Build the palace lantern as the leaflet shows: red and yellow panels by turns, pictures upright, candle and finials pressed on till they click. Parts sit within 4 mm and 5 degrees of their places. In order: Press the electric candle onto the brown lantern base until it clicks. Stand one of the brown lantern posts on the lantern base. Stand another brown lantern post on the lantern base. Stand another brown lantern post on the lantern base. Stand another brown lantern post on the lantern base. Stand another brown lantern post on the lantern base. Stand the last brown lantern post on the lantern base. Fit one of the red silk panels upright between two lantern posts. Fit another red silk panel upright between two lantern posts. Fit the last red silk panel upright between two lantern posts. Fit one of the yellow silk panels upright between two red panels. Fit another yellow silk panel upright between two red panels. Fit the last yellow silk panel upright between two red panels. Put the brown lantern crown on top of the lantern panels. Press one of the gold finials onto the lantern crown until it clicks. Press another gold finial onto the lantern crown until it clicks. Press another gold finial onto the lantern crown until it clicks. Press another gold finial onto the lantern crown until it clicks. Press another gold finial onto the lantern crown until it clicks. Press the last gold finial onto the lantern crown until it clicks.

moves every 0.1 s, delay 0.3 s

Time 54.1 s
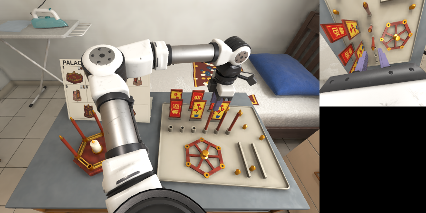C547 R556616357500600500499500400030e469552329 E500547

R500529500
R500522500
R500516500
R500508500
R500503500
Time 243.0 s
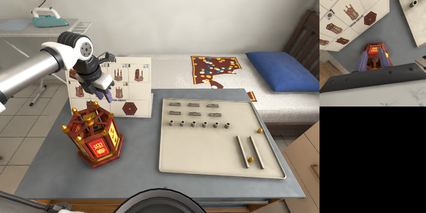C547 R453607359506599516591501458032e417547265 E500547

R558509500499508501500
R558510500499509502500
R558510499499510502500
R558511499499510502500
R559510499499510501500
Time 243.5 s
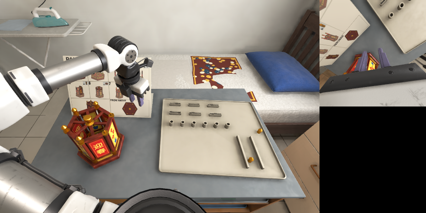C547 R483611358505599513585502447032e422549281 E500547

R559511500499511501500
R558511500499511501500
R557511499499511501500
R557511499498511501500
R558512499498511502500
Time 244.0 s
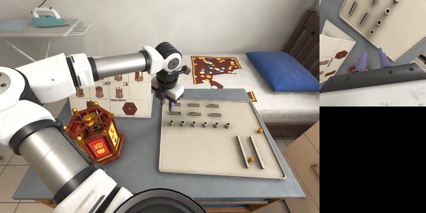C547 R512617358504599510574504433032e434548302 E500547

R558513499499511502500
R558512499499511501500
R557512499499511500500
R557512499499511501500
R557513499499510501500
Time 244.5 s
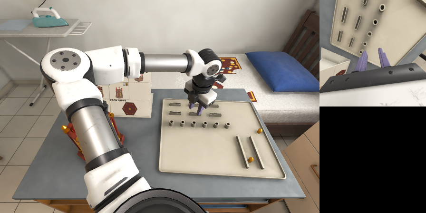C547 R541623357502600507559504420032e456550322 E500547

R558513499498510501500
R557514499499509500500
R557514499499509500500
R556515499499509500500
R557515499499508500500
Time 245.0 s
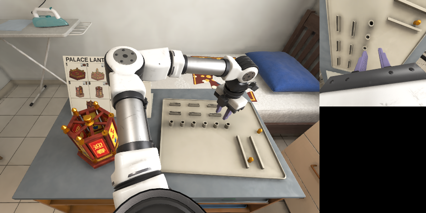C547 R570629356501600503543503410032e482556334 E500547

R556516499499507500500
R556516499499506500500
R554518500500506500500
R550520500500505500500
R536522500500503500500
